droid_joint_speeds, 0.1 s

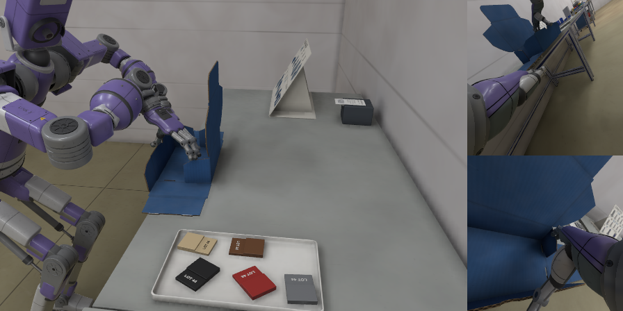R joints 113 28 -73 115 41 -114 97, 544 -74 845, 5 -2 -100, 90 -44 6, 96, tips 15 -36 106, 21 130 107, 4 131 108, -12 131 104. L joints 86 96 -85 113 158 -26 -98, 409 320 713, 19 -24 -95, -59 75 -31, 30, tips 56 -104 75, 27 -143 97, 4 -153 102, -18 -145 97. Torso joints 261. Base. Camera 849 -1053 1300, -13 90 -41, 99 14 1

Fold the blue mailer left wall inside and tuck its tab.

[0.00, 0.01, 0.00, 0.01, 0.00, 0.00, 0.00, 0.00, 0.000, 0.000, 0.000, 0.000, 0.000, 0.000, 0.000, 0.000, 0.000, 0.000, 0.000, 0.000, 0.01, -0.08, 0.35, 0.06, -0.66, -0.04, 0.87, 0.69, 0.000, 0.000, 0.000, 0.000, 0.000, 0.000, 0.000, 0.000, 0.000, 0.000, 0.000, 0.000, 0.000, 0.000, 0.000, 0.00]
